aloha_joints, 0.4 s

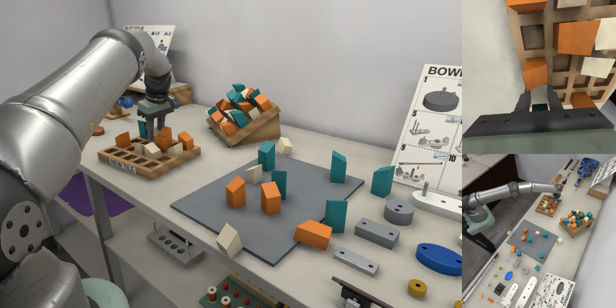R joints 28 71 12 37 1 64 124, 751 -265 49, 22 13 -97, -51 86 0, 31. Torso joints 544. Base. Camera -256 -128 406, 85 -34 -41, -38 -92 -4
[0.486, 1.235, 0.217, 0.649, 0.012, 1.118, 2.168, 0.28, 0.544, 0.000, 0.000, 0.000]

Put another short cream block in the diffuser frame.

[0.486, 1.239, 0.216, 0.650, 0.013, 1.113, 2.167, 0.45, 0.544, 0.000, 0.000, 0.000]
